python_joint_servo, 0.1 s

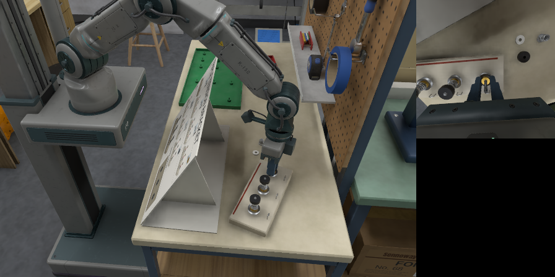R joints 28 50 13 85 -14 46 11, 614 -198 870, 0 0 -100, 36 93 0, 18. Torso joints 540. Base. Camera 504 -848 1546, -8 74 -66, 100 9 -1
arm.servo_j([0.486, 0.867, 0.221, 1.491, -0.239, 0.808, 0.198])
arm.gripper.move(0.018)
torso.move(0.540)
base.move(0.000, 0.000, 0.000)

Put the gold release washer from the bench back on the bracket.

arm.gripper.move(0.033)
